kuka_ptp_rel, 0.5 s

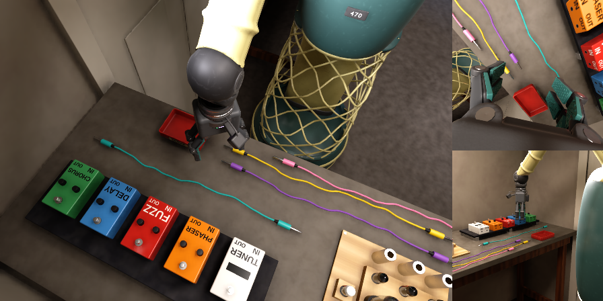R joints 148 -4 -1 106 6 -42 -42, 725 -202 1007, 0 0 -100, 62 -78 0, 88. Torso joints 605. Camera 1002 -72 1575, -42 -17 -89, -39 92 1

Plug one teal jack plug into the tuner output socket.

PTP_REL {A1 -3.74, A2 -1.83, A3 6.49, A4 -4.66, A5 -3.51, A6 0.03, A7 -8.08}
GRIP(64.3)
